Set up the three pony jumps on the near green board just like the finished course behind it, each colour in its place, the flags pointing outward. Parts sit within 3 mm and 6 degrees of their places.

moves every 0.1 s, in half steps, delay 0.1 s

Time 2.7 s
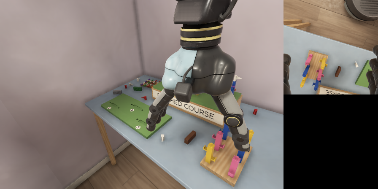C531 R521561308500600500416500554153t500408676i530590678m500590678r470590678e482383293

hold
Ri500503499r500503499
Ri500513494r500513494
Ri500521490r500521490
Ri500528482r500528482
Ri500521485r500521485
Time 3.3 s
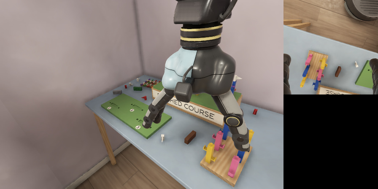C531 R521561308500600500416500554153t500408676i530611668m500590678r470611668e482383293

Ri500512490r500512490
hold
Ri500508494r500508494
Ri500507494r500507494
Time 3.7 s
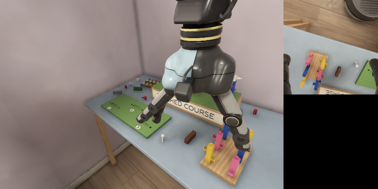C531 R521561308500600500416500554153t500407676i530619662m500590678r470619662e482383293

R500496500t500504500m500497500
R500490500t500507500m500493500
R496478505t500510500m500490500
R493468512t500511500m500489500
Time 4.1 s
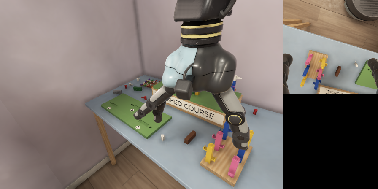C531 R521558309500600500416500554146t500414676i530625657m500583679r470625657e481382293

R488460526t500510499m500489499
R482458544t500508499m500489499
R475460559t500507499m500490499
R468468571500500503500t500506500m500490500
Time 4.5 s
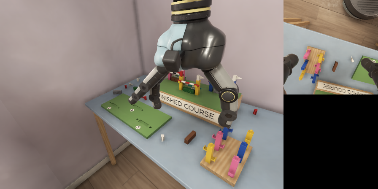C531 R518549317500600500416500554122t500424676i530625657m500569678r470625657e475374298

R466474577t500507500m500489500
R468476578t500508500m500488500
R465480579502500501500t500508500m500488500
R465480579503500502500t500509500m500488500
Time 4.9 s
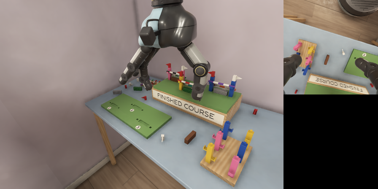C531 R510544334499600500416499554101t500432676i530625657m500556678r470625657e470370308

R466480577t500509500m500488500
R468480578t500509500m500488500
R466480580500500503500t500509500m500488500
R466478577t500509500m500488500
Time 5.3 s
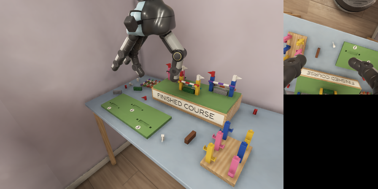C531 R502539354498600501416498554075t500442676i530625657m500541678r470625657e465367317

R467480573t500509500m500488500
R467482573502500501500t500510500m500488500
R469486567t500511500m500490500
R475488556502498501500t500512500m500496500
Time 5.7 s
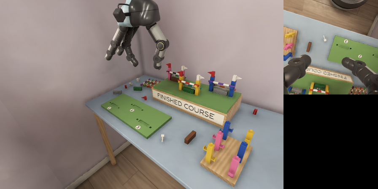C531 R496536367497600501416497554054t500452676i530625657m500529678r470625657e460365325

R482492544t500512500m500497500
R487496533502500501500t500512500m500498500
R492500524t500512500
R495504514t500501500
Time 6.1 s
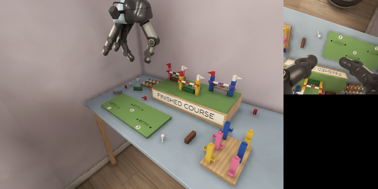C531 R492535375497600502416496554038t500465676i530625657m500526678r470625657e459365329

R496504505t500506498i500498502m500489497r500498502
Rt500502500i500500499m500500501r500500499
Rt500505500m500501501
R500500500t500504501i500501499r500501499
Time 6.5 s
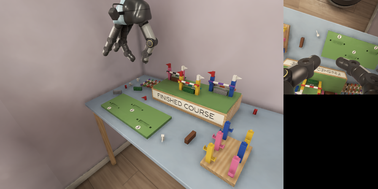C531 R492536375497600502416496554031t500469676i530622660m500523678r470622660e459365330

Rt500502500i500505496m500503500r500505496
Rt500502500i500505496r500505496 B500500496
Ri500503497r500503497 B502500487
B504500473
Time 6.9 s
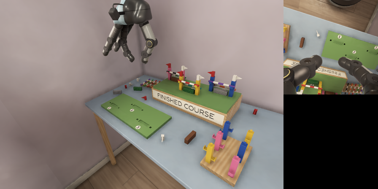C531 R493536374497600502417496555031t500471676i530625657m500526678r470625657e460365329

Rt500501500 B505500460
R502500497i500503497r500503497 B506500449
B508500441
R501500498 B509499434
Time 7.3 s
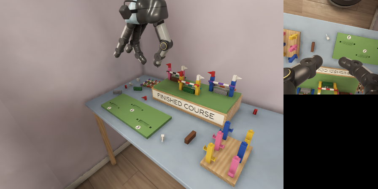C531 R507535358497600503425496566031t500472676i530622659m500526678r470622659e467365318

B509499430
B510499429
B509499432
B508499436
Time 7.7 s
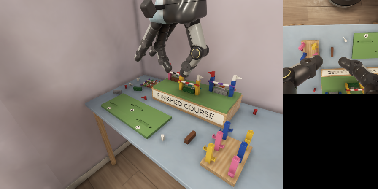C531 R522536332498600503441496581031t500472676i530622659m500526678r470622659e474365301

B508500443
B507500452
B505500463
B503500475
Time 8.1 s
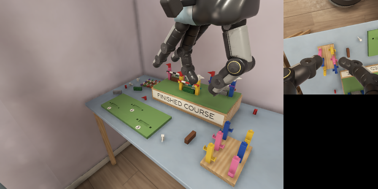C531 R529536312498600504453496588031t500472676i530622659m500526678r470622659e477366289

R498498502
R500500504 B505500506
R500500504 B514500524
B524501540
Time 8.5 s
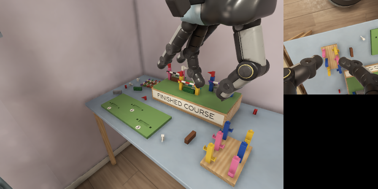C531 R531535315498600504453496588031t500472676i530622659m500526678r470622659e480366291

R503502507 B532501553
B536502559
B537502561
B535502556
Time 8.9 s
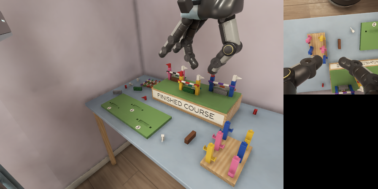C531 R537536348498600503438496579031t500472676i530622659m500526678r470622659e491365316

B529501546
B519501531
B509500515
R499498493
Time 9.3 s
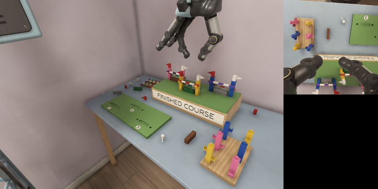C531 R539536367497600503431496572031t500472676i530622659m500526678r470622659e496365331

hold
hold
R499500502
hold
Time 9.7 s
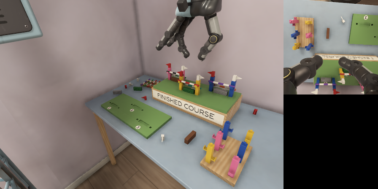C531 R539536367497600503431496572031t500472676i530622659m500526678r470622659e496366330

hold
hold
hold
hold
hold
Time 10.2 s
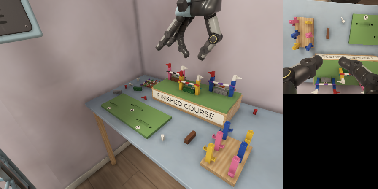C531 R539536367497600503431496572031t500472676i530622659m500526678r470622659e496365330

hold
R500498500e495502498
Re491504496
Re489506495
Re489506495
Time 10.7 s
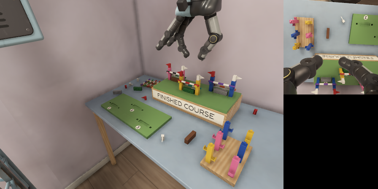C531 R539535367497600503431496572031t500472676i530622659m500526678r470622659e494366330

Re488508493
Re486510492
Re484510493
Re482512492
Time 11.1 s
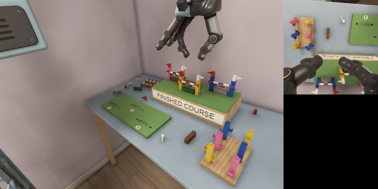C531 R539535367498600503431496572031t500472676i530622659m500526678r470622659e491368328

Re480514491
Re478514490
Re478516490
Re475518491
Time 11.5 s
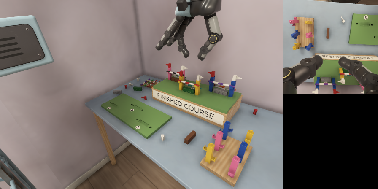C531 R539535367498600503431496572031t500472676i530622659m500526678r470622659e487371326

Re474520491
Re474520491
Re473522492
Re471524492
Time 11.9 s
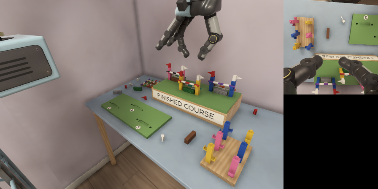C531 R539535367498600503431496572031t500472676i530622659m500526678r470622659e481376325

Re471526492
Re471526492
Re470526493
Re470526493
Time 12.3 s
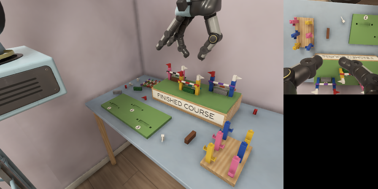C531 R539535367498600503431496572031t500472676i530622659m500526678r470622659e474381323

Re472528494
Re472528494
R500500500e472528494
Re473528497
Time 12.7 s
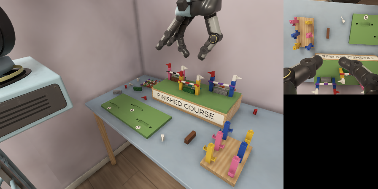C531 R539535367498600503431496572031t500472676i530622659m500526678r470622659e468387322

Re475528498
Re475528498
Re475530498
Re475532498
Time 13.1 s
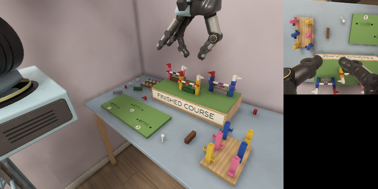C531 R539535367498600503431496572031t500472676i530622659m500526678r470622659e462393321

Re475532498
Re477532499
Re477532499
Re477534499
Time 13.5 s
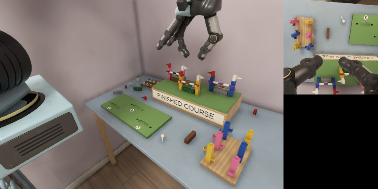C531 R539535367498600503431496572031t500472676i530622659m500526678r470622659e456400321

Re477534499
Re478534499
Re480534500
Re480534500
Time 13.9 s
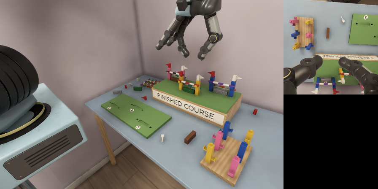C531 R539535367497600503431496572031t500472676i530622659m500526678r470622659e451407320

Re480534500
R500502500e485530500
R500502500e487526501
Re489522500
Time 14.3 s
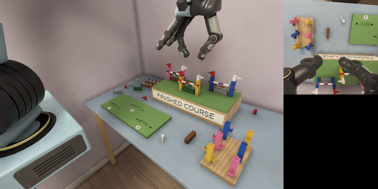C531 R539535367497600503431496572031t500472676i530622659m500526678r470622659e447414320

Re491520500
Re494516499
Re496514500
R500502500e496512500
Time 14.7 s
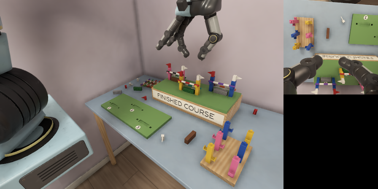C531 R539535367497600503431496572031t500472676i530622659m500526678r470622659e446417320

Re496510500
hold
hold
hold
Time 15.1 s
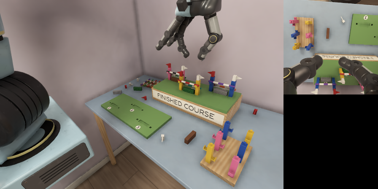C531 R539535367497600503431496572031t500472676i530622659m500526678r470622659e445419320

hold
R500514500
R500528500
R502554501
R502578501
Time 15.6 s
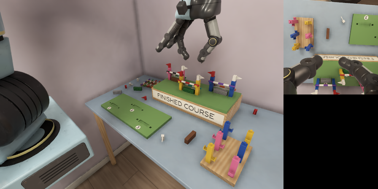C531 R539540367497600503431496572031t500472676i530622659m500526678r470622659e448420320

R503602499500502500500
R503616499
R504622500501502498500
R505622502501504498500
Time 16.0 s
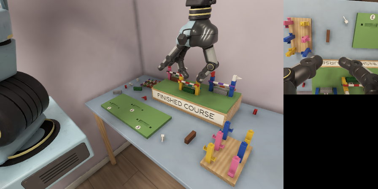C531 R540562367497600503432496573031t500472676i530622659m500526678r470622659e463424321

R504622500
R502622501501502498500
R504622502501504498500
R505622502
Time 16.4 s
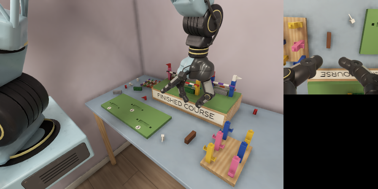C531 R541589367497600503434496575031t500472676i530622659m500526678r470622659e481434325

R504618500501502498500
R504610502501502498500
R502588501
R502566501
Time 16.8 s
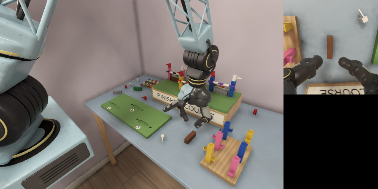C531 R542614367497600503435495576031t500472676i530622659m500526678r470622659e497446330

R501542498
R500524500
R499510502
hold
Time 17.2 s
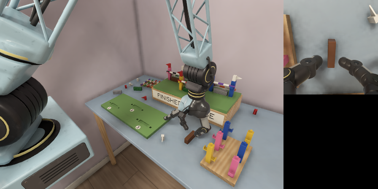C531 R542622367497600503435496576031t500472676i530622659m500526678r470622659e501450332

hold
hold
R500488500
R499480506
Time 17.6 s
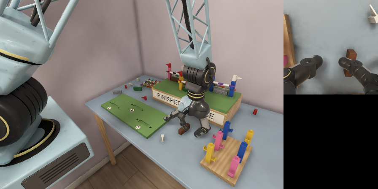C531 R542622367497600503435496576031t500472676i530622659m500526678r470622659e500450332

R494482528500502500500
R488492552500504500500
R486504562
R488514558500502500500
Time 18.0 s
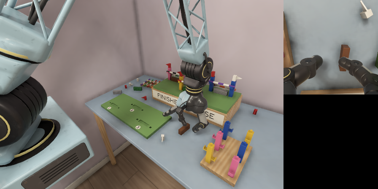C531 R540619375498600503437496577031t500472676i530622659m500526678r470622659e498449338

R492518538500502500500
R496514520
R499506506
R499502502
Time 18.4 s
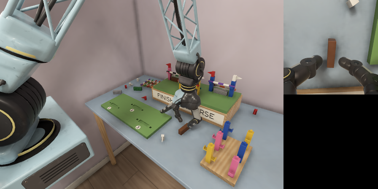C531 R539622382497600503437496578031t500472676i530622659m500526678r470622659e499451343

hold
hold
R498510499500502500500
R498524499500504500500
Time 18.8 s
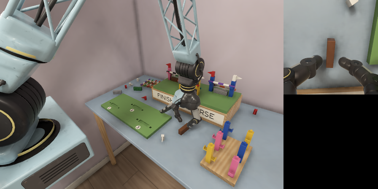C531 R538623382498600503438496578031t500472676i530622659m500526678r470622659e500452343

R498536499
R498538499t500502500i500502498m500499500r500502498
R498526499t500505500m500495500
R498514499t500509500m500492500
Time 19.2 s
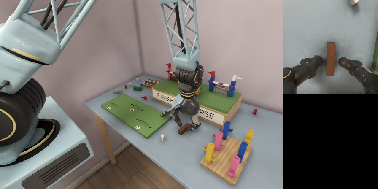C531 R538630382497600503439496579028t500473676i530622660m500525678r470622660e504456346

R500504500t500505500i500503497m500495500r500503497
Rt500505500m500495500
Rt500501500m500499500
Rt500506498i500502498m500491497r500502498
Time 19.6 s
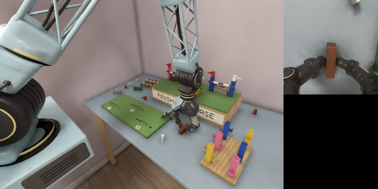C531 R538631382498600503439496579017t500479676i530621660m500519678r470621660e504457346

Rt500514494i500499501m500479491r500499501
Rt500521490i500495504m500469484r500495504
R500498500t500520491i500493506m500471486r500493506
R497488501i500492506r500492506
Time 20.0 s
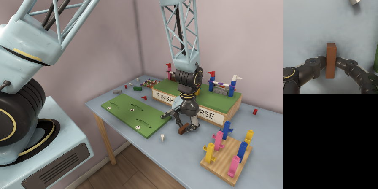C531 R538630382498600503439496579012t500481675i530617664m500516677r470617664e504457346

R493476501500504500500t500520492i500493505m500470486r500493505
R473466508500518500500i500495504m500470485r500495504
R449466517500534500500
R432476525500556500500
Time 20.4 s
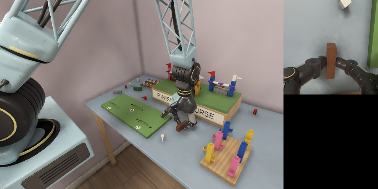C531 R532624384498600504450496586012t500482675i530608670m500517677r470608670e497450348

R420488528500572500500t500519492i500500499m500471486r500500499
R418496527500578500500t500518492i500499500m500472487r500499500
R421498526500576500500i500497502m500473487r500497502
R423498525499574502500t500517493i500493504r500493504
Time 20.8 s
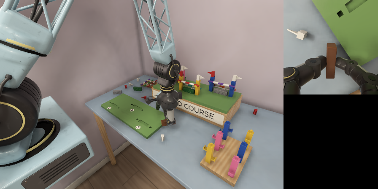C531 R515623389501600504504496600012t500482675i530607670m500517677r470607670e484445361

R425500526499572502500m500473488
R423502525498570499500i500497502r500497502
R423502525498570499500i500497501r500497501
R426502524500562500500
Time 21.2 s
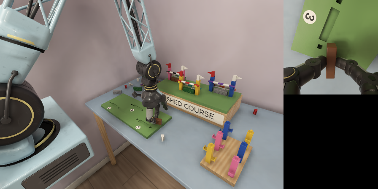C531 R499623395503600503555496583012t500482675i530602674m500517677r470602674e470443374

R437504520500544500500i500499500m500474488r500499500
R452506514500524500500t500516493i500497501r500497501
R469508511i500496502m500475488r500496502
R485508504
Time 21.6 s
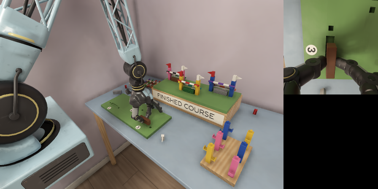C531 R488624398504600502572496569012t500482675i530598675m500517677r470598675e462443380

R495504502499500502500
hold
hold
hold
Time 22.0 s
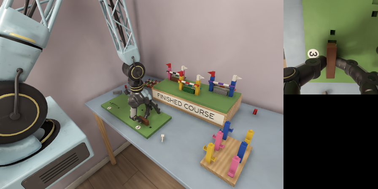C531 R487625399503600502572497569012t500482675i530596676m500517677r470596676e462443381

R500500500504500502500
R502502501509502504500e535500465
R502504501513502506500
R501504503510502507500
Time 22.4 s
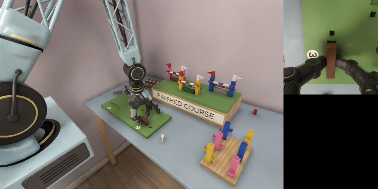C531 R487625399501600507573495568012t500482675i530596676m500517677r470595676e469444375

R501506503507500505500
R502508501
R502506496500500500500
R501504498499500497500
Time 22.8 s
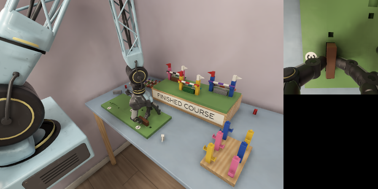C531 R488627399499600509573494568012t500482675i530596676m500517677r470595676e474445372

R497506501494500493500
R497508501491500492500
R498506504
hold
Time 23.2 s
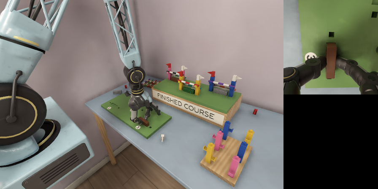C531 R487628399503600505573494568012t500482675i530596676m500517677r470595676e468446379

R501500498498500499500
hold
hold
Rt500512495i500499500m500480492r500499500
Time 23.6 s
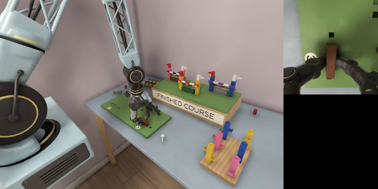C531 R487628399504600504573494568012t500482675i530596676m500517677r470595676e467446381

Rt500504499m500493498
Rt500499500i500501500m500501500r500501500
Ri500501500r500501500
R500498500t500499500
R500494500m500500499
